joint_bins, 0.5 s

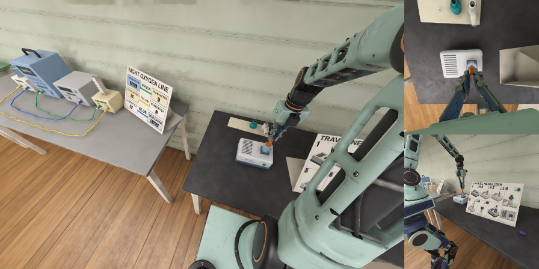R joints 6 19 3 113 -1 48 -17, 462 -23 197, 0 0 -100, 27 -96 0, 11. Torso joints 379. Base. Camera -9 159 708, 58 20 -79, 32 -95 0

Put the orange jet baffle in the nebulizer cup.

128 133 128 130 128 121 128 0 128 128 128 128
